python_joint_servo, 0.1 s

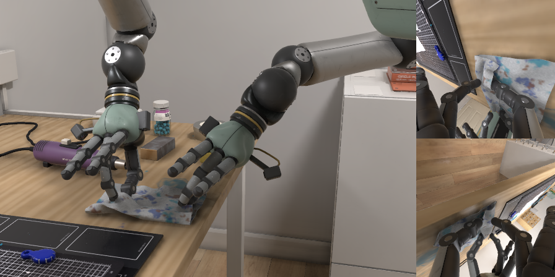R joints 46 3 -92 96 -33 -27 12, 290 296 25, -5 75 -66, -69 45 56, 15, tips 0 -15 145, 23 103 129, 0 18 146, -23 103 129. L joints 96 37 -138 96 -79 17 -93, 358 386 31, -52 28 -80, 43 -72 -54, 16, tips 0 18 145, 23 -102 129, 0 -16 146, -23 -103 129. Torso joints 709. Camera -371 639 366, 82 -48 -31, -50 -86 -1
right.servo_j([0.807, 0.060, -1.602, 1.667, -0.575, -0.473, 0.211])
right.gripper.move(0.015)
right.move_thumb(0.000, -0.015, 0.145)
right.move_index(0.023, 0.103, 0.129)
right.move_middle(0.000, 0.018, 0.146)
right.move_ring(-0.023, 0.103, 0.129)
left.servo_j([1.677, 0.651, -2.409, 1.667, -1.375, 0.295, -1.617])
left.gripper.move(0.016)
left.move_thumb(0.000, 0.018, 0.145)
left.move_index(0.023, -0.102, 0.129)
left.move_middle(0.000, -0.016, 0.146)
left.move_ring(-0.023, -0.103, 0.129)
torso.move(0.709)

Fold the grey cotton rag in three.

right.servo_j([0.816, 0.053, -1.606, 1.676, -0.588, -0.502, 0.219])
right.move_middle(0.000, 0.018, 0.147)
left.servo_j([1.684, 0.668, -2.404, 1.679, -1.363, 0.288, -1.621])
left.move_index(0.023, -0.103, 0.129)
left.move_ring(-0.023, -0.102, 0.129)
